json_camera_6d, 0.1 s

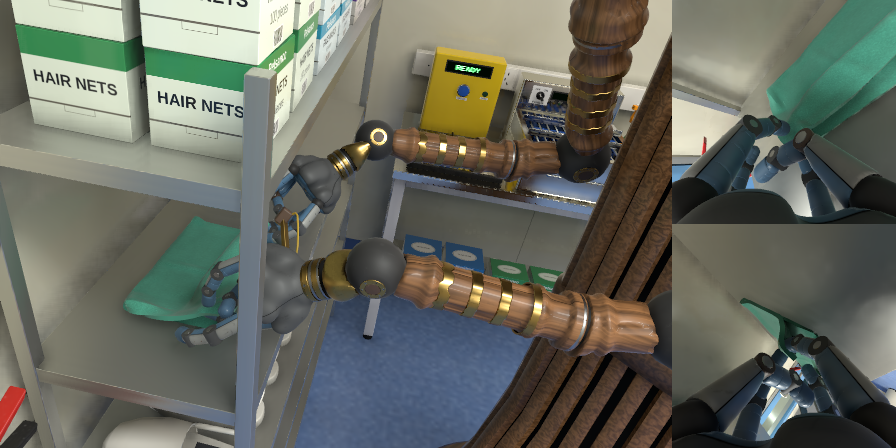R -149 -5 1047, -81 58 -9, 45 53 -72, 0, tips 0 34 122, 12 -1 179, 0 54 179, -5 0 174. L -197 122 830, -89 22 40, 25 -49 83, 18, tips 0 -34 122, 1 0 172, 0 -72 179, -14 0 181. Camera 1571, 12 -84 -54
{"right": {"position": [-0.149, -0.005, 1.047], "rotation": [0.370, 0.623, 0.689, 0.452, 0.527, -0.719], "gripper": 0.000, "thumb": [0.000, 0.034, 0.122], "index": [0.012, -0.001, 0.179], "middle": [0.000, 0.054, 0.179], "ring": [-0.005, 0.000, 0.174]}, "left": {"position": [-0.197, 0.122, 0.830], "rotation": [-0.381, -0.842, -0.381, 0.253, -0.492, 0.833], "gripper": 0.018, "thumb": [0.000, -0.034, 0.122], "index": [0.001, 0.000, 0.172], "middle": [0.000, -0.072, 0.179], "ring": [-0.014, 0.000, 0.181]}}

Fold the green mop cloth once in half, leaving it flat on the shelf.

{"right": {"position": [-0.147, -0.007, 1.046], "rotation": [0.369, 0.624, 0.689, 0.453, 0.527, -0.719], "gripper": 0.001, "thumb": [0.000, 0.034, 0.122], "index": [-0.003, 0.000, 0.169], "middle": [0.000, 0.055, 0.179], "ring": [0.001, 0.000, 0.171]}, "left": {"position": [-0.196, 0.121, 0.828], "rotation": [-0.381, -0.842, -0.381, 0.253, -0.492, 0.833], "gripper": 0.018, "thumb": [0.000, -0.035, 0.123], "index": [-0.003, 0.000, 0.168], "middle": [0.000, -0.072, 0.179], "ring": [-0.009, 0.000, 0.179]}}
